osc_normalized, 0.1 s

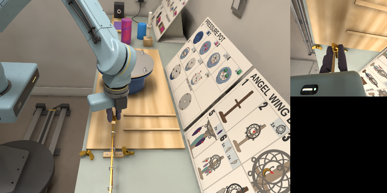R 556 -237 89, 0 0 -100, 93 38 0, 14. Base. Camera 565 -737 549, 11 79 -60, 99 -8 8

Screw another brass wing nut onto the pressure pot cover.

[0.009, 0.043, 0.084, -0.001, -0.002, 0.062, 0.99, 0.000, 0.000, 0.000]
